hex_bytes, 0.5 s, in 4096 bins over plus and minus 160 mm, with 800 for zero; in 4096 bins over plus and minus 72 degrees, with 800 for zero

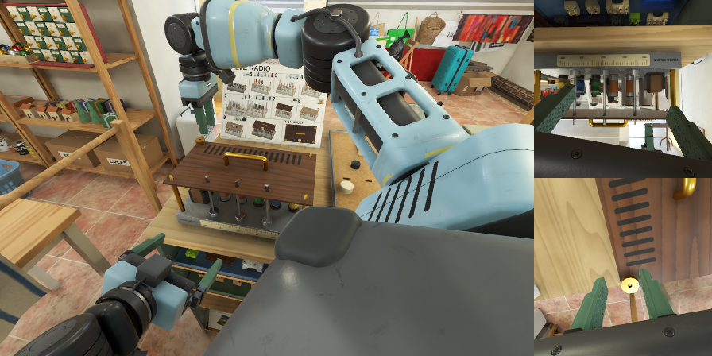R -160 275 551, 2 100 0, -18 0 -98, 39. L -147 370 225, 21 45 87, -92 -20 33, 110. Base. Head -55 40. Camera 1325, 0 64 77, 100 0 0

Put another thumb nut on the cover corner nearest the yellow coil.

D337238358067FB7F2A4A800800800800800800000800800800800800
